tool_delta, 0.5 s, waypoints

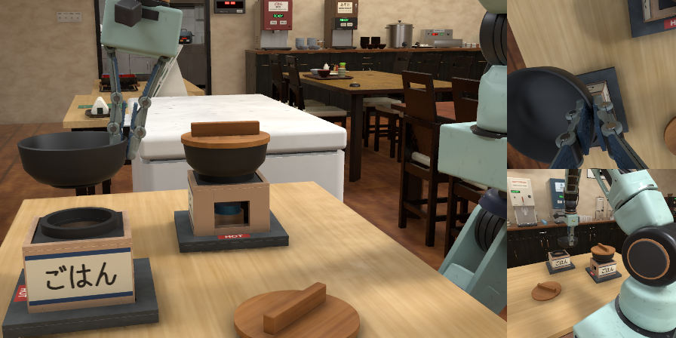R -172 145 802, -18 98 -4, 96 19 23, 7. Base. Camera 332, 0 22 98, 100 1 0

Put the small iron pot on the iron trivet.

R441504507502499500493 B500500500
